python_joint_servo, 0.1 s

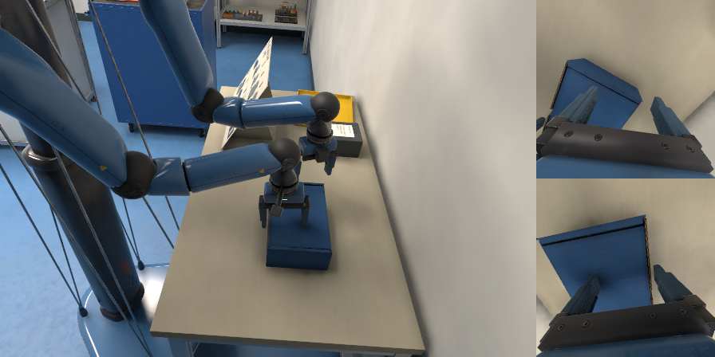R joints -37 23 75 -1 -92 -73, 491 91 965, 8 3 -100, -94 -34 -9, 94. L joints 7 13 94 -2 -108 -57, 507 276 998, -1 4 -100, 76 65 1, 94. Torso joints 840. Base. Camera 649 -525 1677, -24 71 -67, 93 37 6
right.servo_j([-0.651, 0.394, 1.306, -0.024, -1.612, -1.270])
right.gripper.move(0.094)
left.servo_j([0.119, 0.232, 1.648, -0.042, -1.890, -1.000])
left.gripper.move(0.094)
torso.move(0.840)
base.move(0.000, 0.000, 0.000)

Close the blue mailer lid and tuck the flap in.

right.servo_j([-0.649, 0.411, 1.365, -0.021, -1.707, -1.273])
left.servo_j([0.113, 0.158, 1.744, -0.057, -1.916, -1.274])
